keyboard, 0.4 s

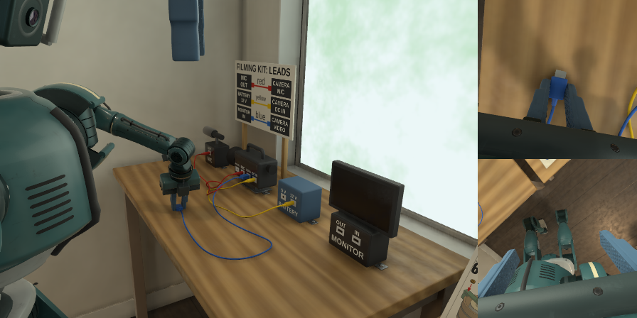R -45 3 357, 0 100 0, 6 0 -100, 110. L -187 485 1037, -14 94 31, 91 0 40, 21. Base. Camera 501, 0 31 95, 100 0 0

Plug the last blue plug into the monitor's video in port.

L> r5 e1 x21
